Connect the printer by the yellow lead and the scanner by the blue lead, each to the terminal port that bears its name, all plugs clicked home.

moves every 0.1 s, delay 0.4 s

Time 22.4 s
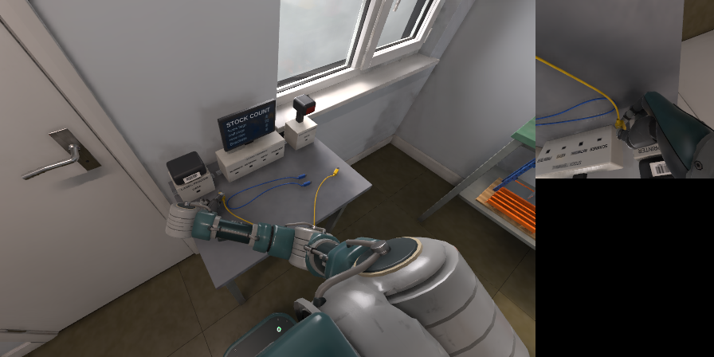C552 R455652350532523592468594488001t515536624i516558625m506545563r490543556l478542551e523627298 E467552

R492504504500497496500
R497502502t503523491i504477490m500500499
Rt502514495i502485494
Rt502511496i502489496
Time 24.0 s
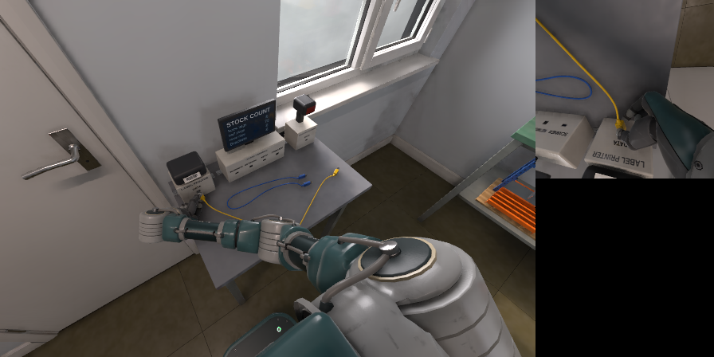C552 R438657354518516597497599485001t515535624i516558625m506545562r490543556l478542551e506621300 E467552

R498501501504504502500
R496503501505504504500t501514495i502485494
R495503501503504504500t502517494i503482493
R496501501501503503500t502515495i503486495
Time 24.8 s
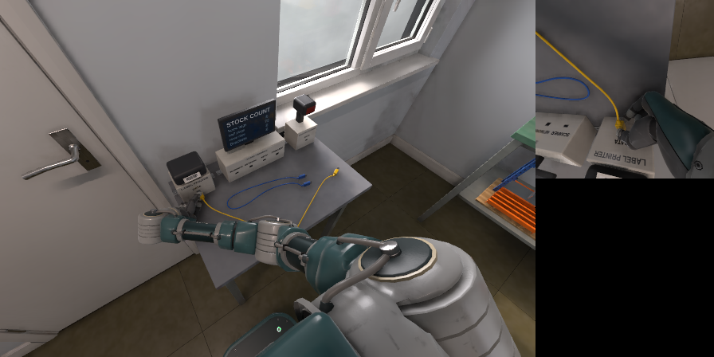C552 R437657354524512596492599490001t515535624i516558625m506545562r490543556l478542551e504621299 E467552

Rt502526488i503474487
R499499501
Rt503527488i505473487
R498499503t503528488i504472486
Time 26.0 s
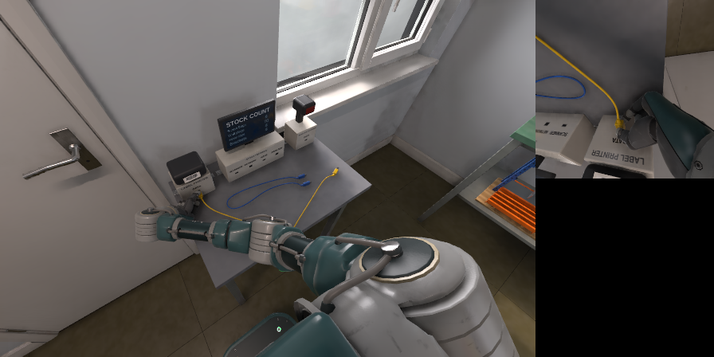C552 R435657357526510596491599492000t516536624i517557625m506545562r490543556l478542551e500619300 E467552

R502499500
R502499500
hold
hold
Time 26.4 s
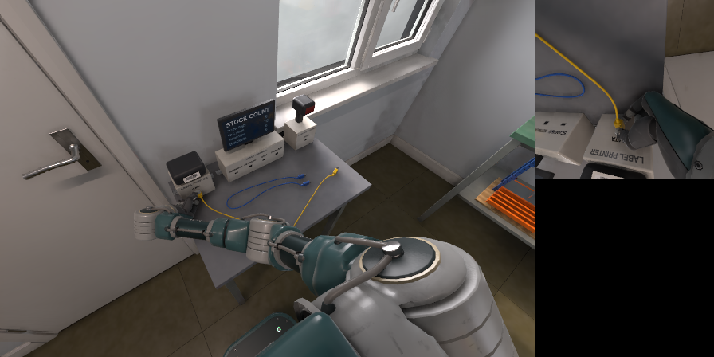C552 R434657358526510596491599492000t518536624i517557625m506545562r490543556l478542551e498619300 E467552

Rt502522491i504478490
Rt500508498i501492498
Rt500499500i500501500
Rt500499500i500501500
Rt500498500i500501500
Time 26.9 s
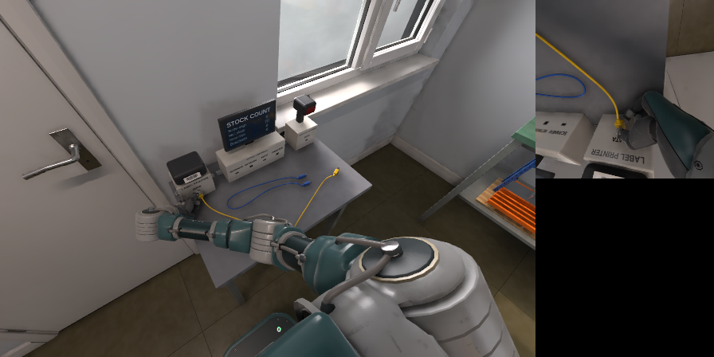C552 R436657357525510596491599492000t517536624i516558625m506545562r490543556l478542551e501620300 E467552

Rt500498500i500501500
Rt500494500i500505500m500500502r500499501l500499501
Rt499494500i499506499m500497504r500499502l500500503
Rm500500505r500498506l501498505
Rm500498506r500499504l500499503
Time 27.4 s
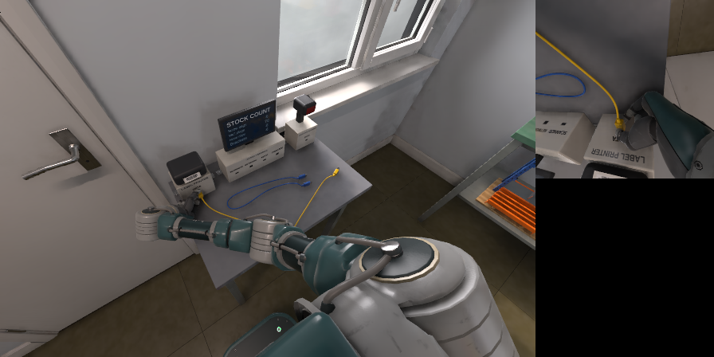C552 R436657357525510596491599492004t517534624i516560626m506545562r490543556l478542551e501620300 E467552

R500500498m500500507r500497504l501498505
R498499493r500498503
R496497488m500501504r500499503
R496493486500500501500
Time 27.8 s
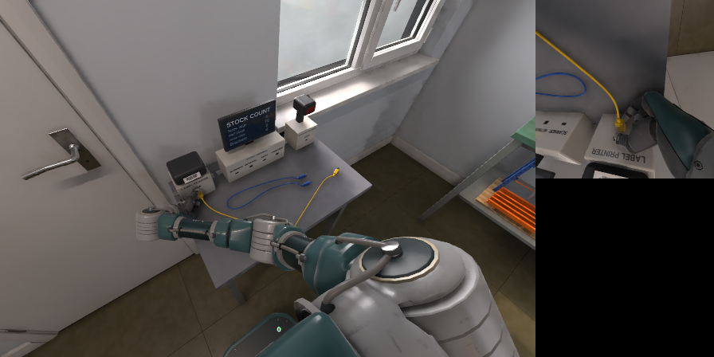C552 R436657357525510596491599492012t516528624i515566625m507543567r490541560l478540555e501620300 E467552

R499490486500502502500r500501501l500500501
R502487488500506507500r500501501
R504485490501510511500r500501501
R508484494501512513500r500501501
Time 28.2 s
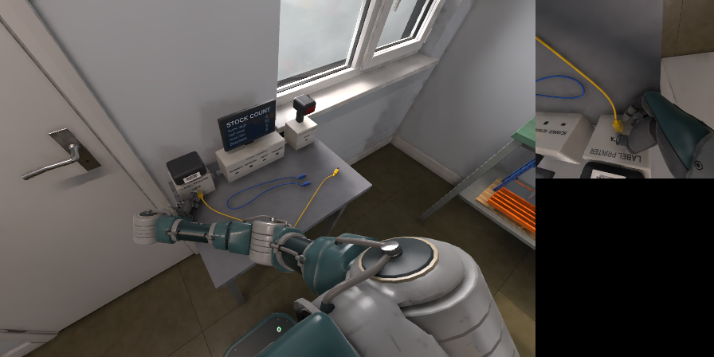C552 R435656354525510596491599492013t516527624i515567625m507543573r490539564l479539559e501620299 E467552

R512484497501513514500r500500501
R518484501501513515500
R522486504501513515500
R525488505501513515500
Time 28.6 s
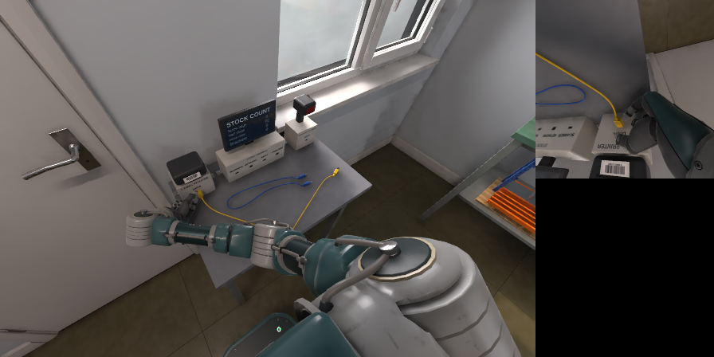C552 R436651350533513593478597494013t516527624i515567625m507543574r490540565l478539560e502621297 E467552

R526489506501513514500i500499501
R527490507501513514500t500503500i501497500
R529490509501514514500t499500500i500499500
R531490510501514515500t500504500i501495499
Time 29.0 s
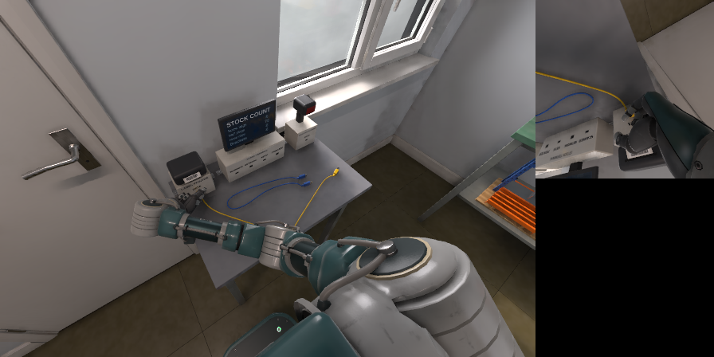C552 R445645350546522586457590500013t516527624i515567625m507543574r490540566l478539560e507624297 E467552

R532490511501513515500t499499500i499501500e521507494
R534491513501513514500
R535492515501513514500
R535494515502513514500
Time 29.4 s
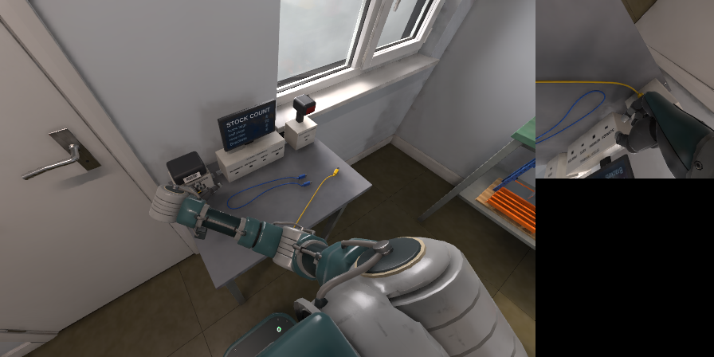C552 R457641354556533576439579511011t515529624i515565625m507543574r490540566l478539560e516627296 E467552

R535496514501513514500
R535498513501513515500
R535499513501513515500
R535501513501513514500
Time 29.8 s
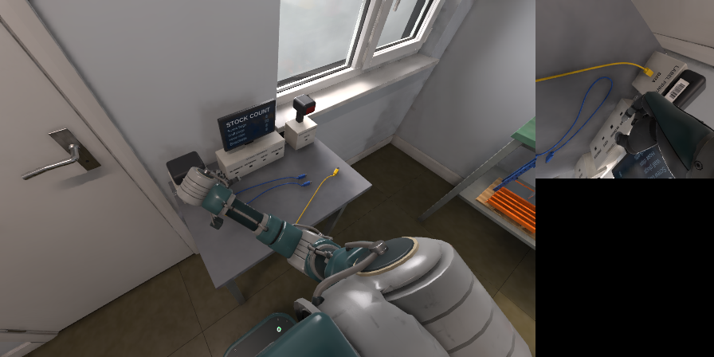C552 R472638360561545565427564525012t515528624i515566625m507543574r490540566l478539560e526629294 E467552

R537501513501513514500t500499500
R538501514501513515500t501504499i501496499r500500499l500500499
R538502516501513515500t500501500i500499500r500501500l501500500
R537502516501513514500t501503500i501497500
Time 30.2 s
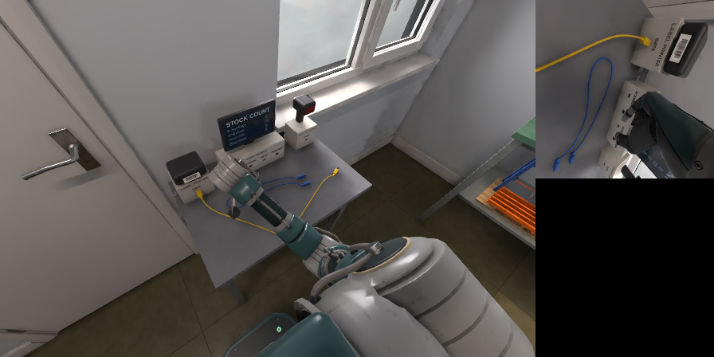C552 R487638365561558553421546540012t515528624i515566625m507543574r490540566l478539560e535631291 E467552

R536503515501513514500t501506499i501494499m500500497r500500498l500501498
R536504514501513515500t501510498i501490497r500500497l500500497
R536506513501513515500t500497501i499503501m499500501r500500501l500500501
R535506513501513514500l500500502
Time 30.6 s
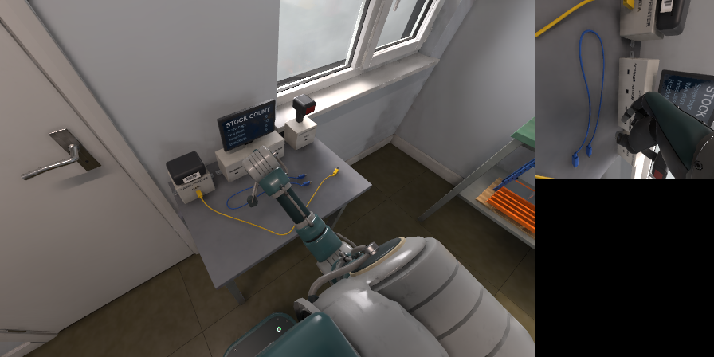C552 R503640372556571543422529556009t515530624i515564625m507543574r490540566l479539559e544632287 E467552

R534507514501513514500m500500502l500500502
R532509513501513514500e500502493
R530511512501513515500i500501500
R526513510501514515500
